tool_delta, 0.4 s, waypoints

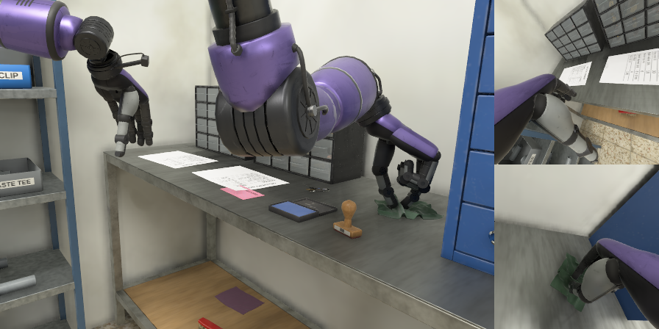R 402 304 942, -2 100 0, 100 2 -7, 0, tips 28 66 214, 29 98 215, 12 76 116, -17 71 104, -38 72 94. L -348 198 1160, 0 100 0, -11 0 -99, 168, tips 26 19 216, 37 -182 218, 7 -183 219, -22 -184 213, -49 -181 180. Camera 1207, 0 22 98, 100 -1 0

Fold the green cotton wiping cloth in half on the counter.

R500500505501500500504t499495503i499506504m500502495r499504495l500501496 L500500500
